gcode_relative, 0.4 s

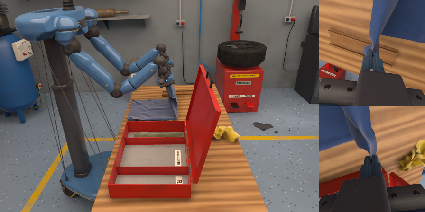R 643 -175 192, 29 0 -96, 96 0 29, 2. L 645 161 192, 29 0 -96, -96 0 -29, 2. Base. Camera 631 -1588 834, -4 89 -45, 100 3 -4

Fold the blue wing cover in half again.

T1 G91 G1 X0.1 Y-0.6 Z36.7 A0.0 B0.0 C0.0 S3.1
T2 G91 G1 X0.0 Y-0.8 Z36.4 A0.0 B0.0 C0.0 S4.3
